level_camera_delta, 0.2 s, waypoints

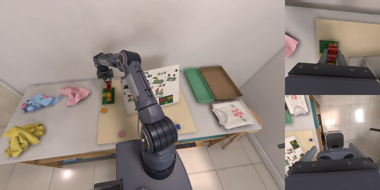R 397 347 13, 0 100 0, 14 0 -99, 110. L -272 727 630, 0 100 0, 99 0 12, 31. Base. Head 82 55. Camera 832, 0 82 57, 100 0 0

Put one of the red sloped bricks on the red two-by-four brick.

R500500500500500500500 L498504501500500500469 B500500500
